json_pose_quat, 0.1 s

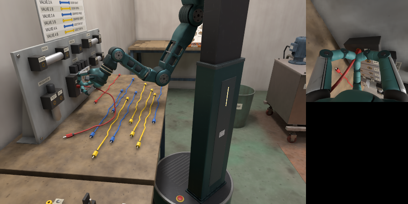R 294 539 938, 71 54 -46, 68 -34 65, 4, tips 0 -12 136, 5 3 133, -12 7 136. Base. Camera -690 864 1290, 71 -56 -42, -62 -78 -2
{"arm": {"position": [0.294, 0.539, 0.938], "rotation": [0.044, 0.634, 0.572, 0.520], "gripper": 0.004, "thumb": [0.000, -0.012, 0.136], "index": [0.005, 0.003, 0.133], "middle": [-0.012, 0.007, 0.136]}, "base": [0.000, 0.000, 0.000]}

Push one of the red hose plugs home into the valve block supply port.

{"arm": {"position": [0.295, 0.541, 0.940], "rotation": [0.043, 0.633, 0.570, 0.522], "gripper": 0.000, "thumb": [0.000, -0.009, 0.134], "index": [0.006, 0.004, 0.134], "middle": [-0.007, 0.004, 0.134]}, "base": [0.000, 0.000, 0.001]}
